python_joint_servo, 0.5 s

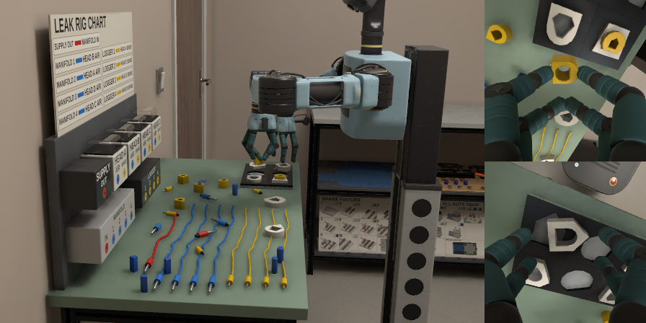R joints 51 49 -66 140 -111 104 152, 297 -133 64, -1 0 -100, -36 93 0, 69, tips 19 -43 131, 19 43 131, -19 43 131, -19 -42 131. L joints 90 32 -92 119 -91 89 -77, 365 58 106, -1 1 -100, -96 -29 0, 22, tips 19 19 131, 19 -19 131, -19 -6 126, -19 6 126. Torso joints 709. Base. Camera 307 1785 542, 6 -97 -25, -100 -7 2
right.servo_j([0.887, 0.848, -1.145, 2.439, -1.942, 1.820, 2.651])
right.gripper.move(0.069)
right.move_thumb(0.019, -0.043, 0.131)
right.move_index(0.019, 0.043, 0.131)
right.move_middle(-0.019, 0.043, 0.131)
right.move_ring(-0.019, -0.042, 0.131)
left.servo_j([1.571, 0.565, -1.603, 2.073, -1.583, 1.549, -1.336])
left.gripper.move(0.022)
left.move_thumb(0.019, 0.019, 0.131)
left.move_index(0.019, -0.019, 0.131)
left.move_middle(-0.019, -0.006, 0.126)
left.move_ring(-0.019, 0.006, 0.126)
torso.move(0.709)
base.move(0.000, 0.000, 0.000)

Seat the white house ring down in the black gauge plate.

right.servo_j([0.854, 0.873, -1.175, 2.436, -2.002, 1.779, 2.619])
right.gripper.move(0.056)
right.move_thumb(0.019, -0.036, 0.131)
right.move_index(0.019, 0.036, 0.131)
right.move_middle(-0.019, 0.036, 0.131)
right.move_ring(-0.019, -0.035, 0.131)
left.gripper.move(0.007)
left.move_thumb(0.019, 0.006, 0.126)
left.move_index(0.018, 0.003, 0.122)
left.move_middle(-0.019, 0.000, 0.123)
left.move_ring(-0.019, 0.000, 0.123)
